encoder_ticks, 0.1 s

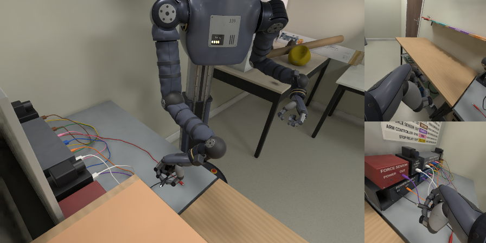R joints 16 -2 -16 78 -48 -115 140, 470 -286 163, 25 -40 -88, -64 -75 16, 1, tips 18 34 106, 19 56 108, 7 44 67, -10 41 60, -21 40 54. L joints -39 17 23 130 69 -51 14, 336 241 269, 19 -74 -64, -97 -25 0, 11, tips 18 -29 107, 17 -65 108, 6 -43 74, -10 -40 66, -21 -39 59. Torso joints 881. Base. Camera 952 -365 786, -78 21 -59, 22 97 6
2228,2020,1872,2938,1501,735,3640,1,18,34,106,19,56,108,7,44,67,-10,41,60,-21,40,54,1603,2247,2309,3532,2828,1472,2202,11,18,-29,107,17,-65,108,6,-43,74,-10,-40,66,-21,-39,59,881,0,0,2048

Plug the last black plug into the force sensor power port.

2276,2014,1929,2863,1495,735,3658,0,18,36,105,19,54,106,6,44,67,-10,41,60,-21,40,55,1604,2247,2308,3531,2828,1472,2202,11,18,-29,107,17,-66,108,6,-44,74,-10,-41,66,-21,-39,59,881,0,0,2048
